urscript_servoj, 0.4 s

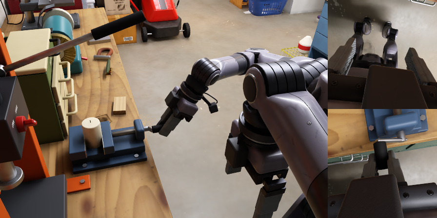R joints -21 70 26 134 -120 77 -146, 392 -393 88, 56 0 -83, 0 -100 0, 22. L joints 108 5 -76 93 -71 104 -88, 342 -22 244, 0 0 -100, 0 -100 0, 94. Torso joints 380. Camera 565 264 660, -21 -78 -59, -97 26 0
servoj([-0.3705, 1.2294, 0.4580, 2.3401, -2.0973, 1.3406, -2.5434]) # right
rq_move(196) # right
servoj([1.8856, 0.0880, -1.3293, 1.6145, -1.2357, 1.8121, -1.5336]) # left
rq_move(0) # left
set_torso([0.380])

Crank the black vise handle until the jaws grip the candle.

servoj([-0.3701, 1.2222, 0.4725, 2.3397, -2.0888, 1.3407, -2.5498]) # right
rq_move(140) # right
servoj([1.8848, 0.0863, -1.3304, 1.6125, -1.2367, 1.8118, -1.5345]) # left
